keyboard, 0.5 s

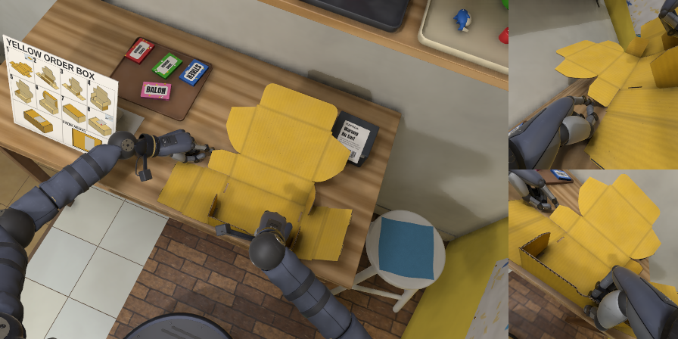R 96 970 238, -5 99 -12, 34 13 93, 0, tips 15 31 123, 20 42 123, 4 43 124, -12 44 119, -27 48 109. L -92 1029 475, 41 91 -3, -82 36 -44, 0, tips 32 -78 95, 28 -110 121, 5 -41 64, -10 -37 58, -22 -37 55. Base. Camera 1812, 7 91 40, 100 -8 0

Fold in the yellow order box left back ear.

L> a3 r44 s36 i6 e6 j7 index 1 -2 -1
